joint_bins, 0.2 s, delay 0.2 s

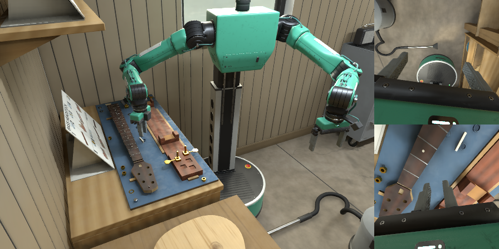R joints -35 56 32 117 62 -94 130, 334 -565 127, 1 0 -100, -84 55 0, 24. L joints 68 21 -66 72 66 -98 45, 702 130 197, 0 0 -100, 0 -100 0, 110. Torso joints 791. Base. Camera 1442 -556 833, -84 16 -52, 20 98 -2

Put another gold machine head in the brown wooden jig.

119 122 140 129 129 128 114 56 128 128 128 129 128 128 128 255 128 128 128 128
